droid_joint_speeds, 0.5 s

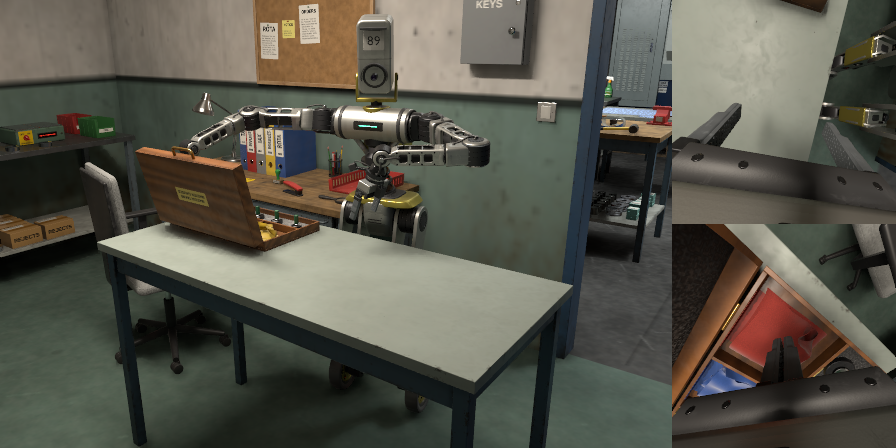R joints 100 75 -122 62 102 -72 32, 405 -598 81, 0 -1 -100, -73 -68 1, 3. L joints 80 51 -89 122 91 -70 -30, 352 105 123, -5 -34 -94, -99 16 0, 110. Torso joints 466. Base. Camera 2037 950 680, -83 -47 -30, -49 87 -1

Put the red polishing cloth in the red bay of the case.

[-0.20, -0.15, 0.02, -0.21, 0.14, 0.08, 0.54, 0.94, 0.00, 0.00, 0.00, 0.00, 0.00, 0.00, 0.00, 0.00, 0.000, 0.000, 0.000, 0.000]
